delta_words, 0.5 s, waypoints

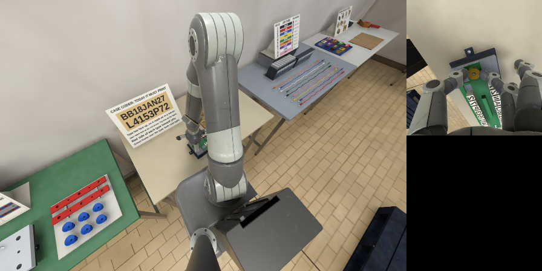R -54 801 421, 0 100 0, -26 0 97, 22, tips 0 -25 175, 30 95 176, 0 21 178, -30 97 175. Base. Camera 873, 0 85 53, 100 0 0

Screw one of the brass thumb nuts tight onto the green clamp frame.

R left 1 up 1 cw 14 close 15t500506498i500500500m500489496r500497501 B500500500
